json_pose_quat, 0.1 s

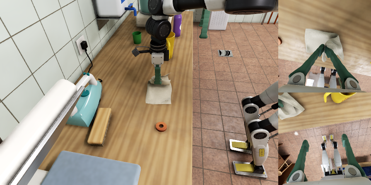R 512 17 220, 0 0 -100, 0 -100 0, 124. L 694 234 62, 0 0 -100, 10 -99 0, 2. Camera 600 881 567, 21 -72 -66, -97 -22 -7
{"right": {"position": [0.512, 0.017, 0.220], "rotation": [0.000, -1.000, 0.000, 0.000], "gripper": 0.124}, "left": {"position": [0.694, 0.234, 0.062], "rotation": [0.000, 0.999, 0.052, 0.001], "gripper": 0.002}}

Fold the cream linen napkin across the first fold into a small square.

{"left": {"position": [0.691, 0.260, 0.058], "rotation": [0.000, 0.999, 0.052, 0.000], "gripper": 0.001}}
